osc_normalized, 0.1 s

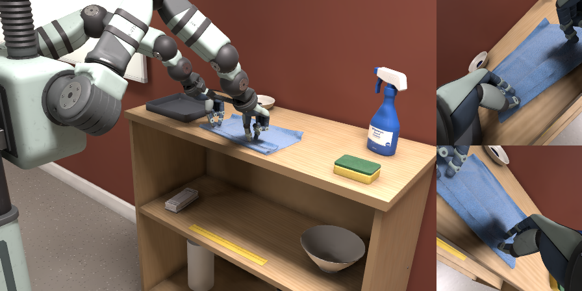R 514 -310 911, 0 0 -100, 100 -9 -1, 3, tips 13 27 105, 13 50 106, 5 36 62, -8 33 55. L 535 -155 908, -4 -21 -98, -99 12 1, 2, tips 13 -29 104, 13 -50 105, 5 -37 62, -8 -34 56. Camera -395 -964 1361, 70 60 -39, 65 -76 1

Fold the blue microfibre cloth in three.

[0.001, 0.000, -0.006, 0.000, 0.000, 0.000, 0.93, 0.000, 0.000, 0.000, 0.000, 0.000, 0.000, 0.000, 0.000, 0.000, 0.000, 0.000, 0.000, -0.002, 0.000, -0.006, 0.000, 0.000, 0.000, 0.93, 0.000, 0.000, 0.000, 0.000, 0.000, 0.000, 0.000, 0.000, 0.000, 0.000, 0.000, 0.000]
